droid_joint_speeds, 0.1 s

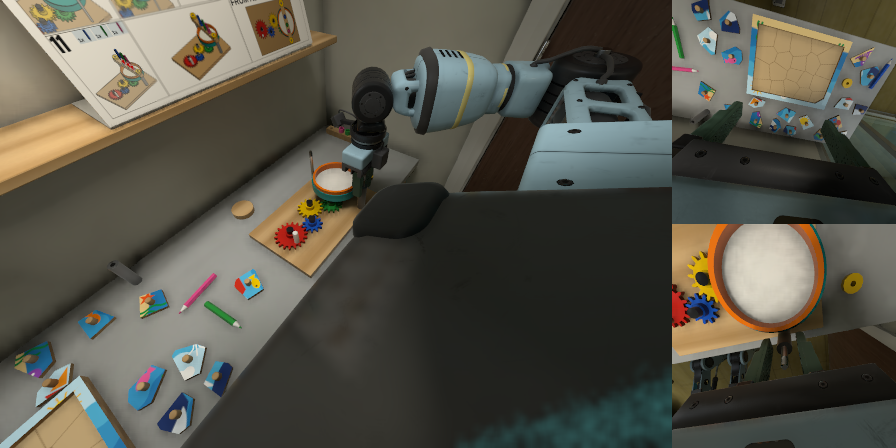R joints 101 91 -75 123 88 -86 -149, 375 -447 846, -1 0 -100, 1 -100 0, 33. L joints 117 46 -61 105 94 -116 60, 490 249 1004, 0 0 -100, 0 100 0, 110. Torso joints 349. Base. Head -55 52. Camera 177 -62 1243, 36 -51 -78, -82 -58 0

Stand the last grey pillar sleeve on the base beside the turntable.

[0.09, 0.00, 0.13, -0.03, 0.12, -0.18, -0.03, 0.70, 0.00, 0.00, 0.00, 0.00, 0.00, 0.00, 0.00, 0.00, 0.000, 0.000, 0.000, 0.00, 0.00, 0.00]
